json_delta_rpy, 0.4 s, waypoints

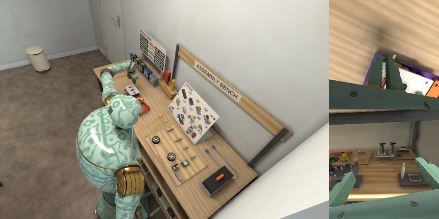R 207 -217 734, 96 26 -7, 27 -94 19, 110. L 290 766 947, 16 8 -98, 41 -91 -1, 8. Base. Camera 40 -531 2033, 28 61 -74, 94 -32 9

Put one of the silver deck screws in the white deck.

{"right": {"position": {"x": 0.1, "y": 0.0, "z": 0.0}}, "left": {"position": {"x": -6.2, "y": -1.9, "z": 1.8}, "rotation": {"roll": -0.7, "pitch": -0.7, "yaw": 0.5}, "grip": 0.00}}
